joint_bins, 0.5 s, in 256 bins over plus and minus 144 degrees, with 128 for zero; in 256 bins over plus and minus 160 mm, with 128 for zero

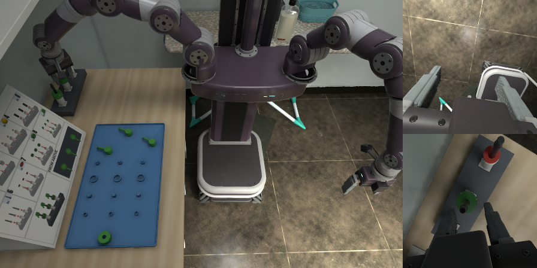R joints 87 40 17 68 -17 45 63, 42 -731 907, -21 -18 -96, -66 75 0, 48. L joints 26 39 33 78 1 31 -27, 450 371 778, 0 0 -100, 0 -100 0, 94. Torso joints 650. Base. Camera 839 -183 1633, -59 0 -81, -1 100 1

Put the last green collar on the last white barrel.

117 112 135 146 126 118 124 140 128 128 128 128 128 128 128 255 128 128 128 128
